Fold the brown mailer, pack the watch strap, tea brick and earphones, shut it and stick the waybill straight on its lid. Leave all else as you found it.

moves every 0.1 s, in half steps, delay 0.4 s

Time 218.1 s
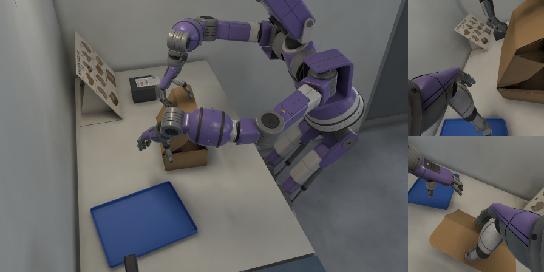C540 R477704547545588487411543484067t515506624i521588625m504588625r487588621e502669627 L459726501500600500575500434096t515513623i521394624m504394625r487393621e547687483

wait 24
R509514499499500506500
R518528497498500511500
R526534499496500519500
R528528502495500525500
R528524502498500526500
R526522502500500522500
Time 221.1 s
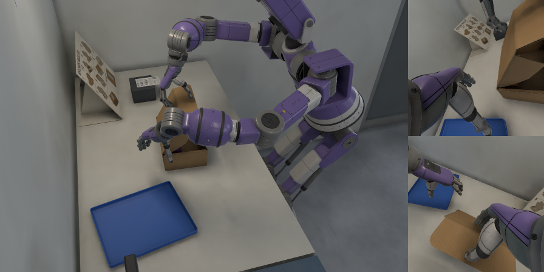C540 R478706547543589487410541483067t515506624i521588625m504588625r487588621e502671629 L459726501500600500575500434096t515513623i521394624m504394625r487393621e547687483

R523520501504498519500
R521520502504498519500
R518518502503498522500
R516520501504500524500 L501504504
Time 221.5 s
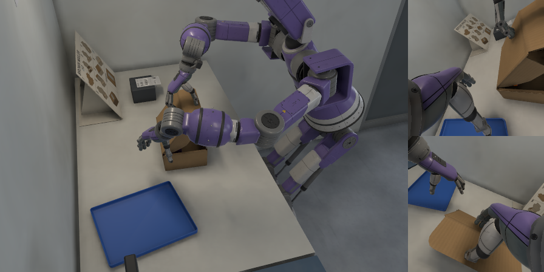C540 R482711547530594485405527483067t515506624i521588625m504588625r487588621e502672633 L459726501500600500575500434096t515513623i521394624m504394625r487393621e547687483

R517522500505500525500e500494490 L502518528
R517522500505500525500e501492487 L505536550
R514520503504500524500 L505546563
R508518502505500521500 L505548563
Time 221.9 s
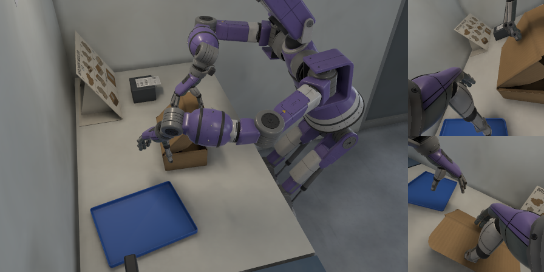C540 R487716548513598488402511482068t515506624i521588625m504588625r487588621e502673634 L459726501500600500575500434096t515513623i521394624m504394625r487393621e548687483

R507518500505500521500 L505552560e499522503
R506518498503500522500 L506554554e499520503
R504524499504502527500 L508556546
R500526500504502527500 L509554538500502500500
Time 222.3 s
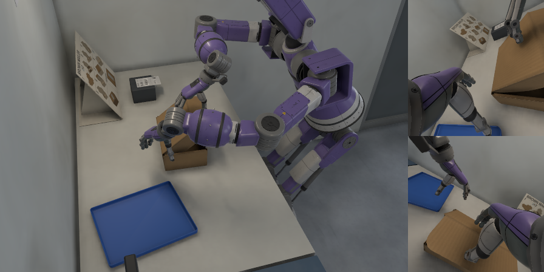C540 R489720548496600491402494482068t515505624i521588625m504588625r487588621e502672631 L460733511500600500575500434096t515513623i521394624m504394625r487393621e548692484

R499518498503500518500 L508538521
Rt499503501
hold
hold
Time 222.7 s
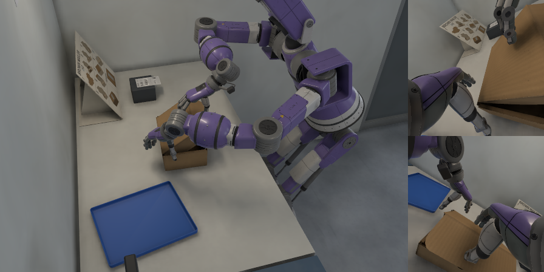C540 R489724548479598494404478483069t515504624i521588625m504588625r487588621e502674627 L461744521500600500575500434096t515513623i521394624m504394625r487393621e548697484

R500502500t500503500
Rt500503500
hold
Rt500503500
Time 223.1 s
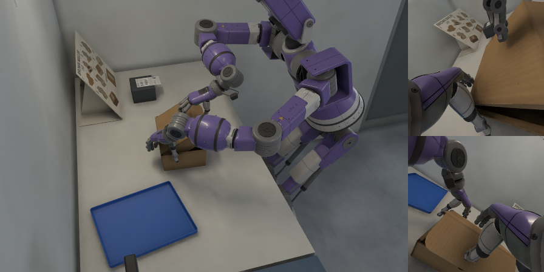C540 R489725548474596495405474482069t515505625i521588625m504588625r487588621e502674626 L462748523501600500575500434096t515513623i521394624m504394625r487393621e549698485

hold
Rt499502499
hold
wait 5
Rt500501501
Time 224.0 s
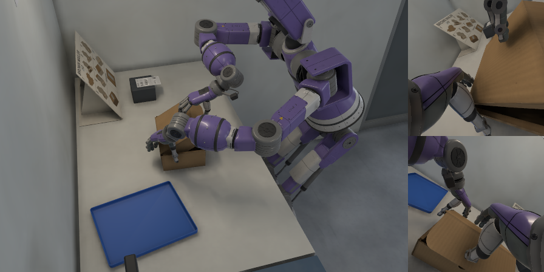C540 R489726548474597495405474482067t515506624i521588625m504588625r487588621e502674626 L462748523501600500575500434096t515513623i521394624m504394625r487393621e549698485

hold
hold
hold
hold
hold
hold
hold
hold
hold
hold
hold
Rt499501499
hold
hold
hold
hold
hold
Rt500501501
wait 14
Rt500501499
hold
L501500502
R496504501500502500500 L509502503
R493508500 L518502505
R490510500t499501501 L515502504500502500500
R489510498 Li502502501
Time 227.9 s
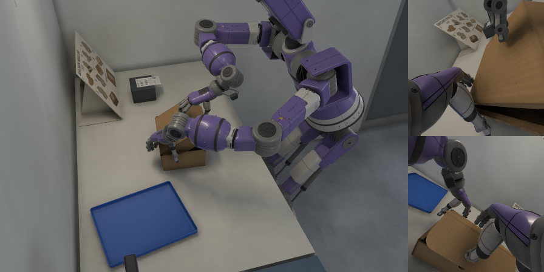C540 R489726548474597495405474482067t515506624i521588625m504588625r487588621e502674626 L462748523501600500575500434096t515513623i521394624m504394625r487393621e549698485

R489512498t500503501
R488516496t501505501e501502497 Li503503502
R488516496t501506501 Li504504502
R489516498t501507500 Li504504502
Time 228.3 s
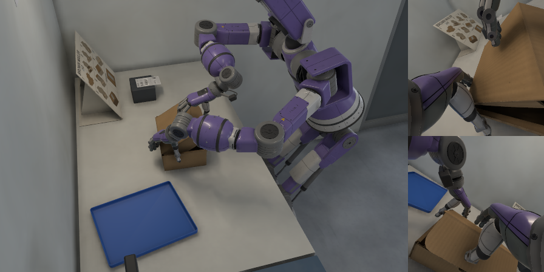C540 R488727548474597495405474483070t514503624i521588625m504588625r487588621e502675626 L464748524500600500575500434096t515513623i519392623m504394625r487393621e550698483

R490518500 Li504504502
R492516498t502508500 L504502502
R494512499 Li504505502
Rt502508501
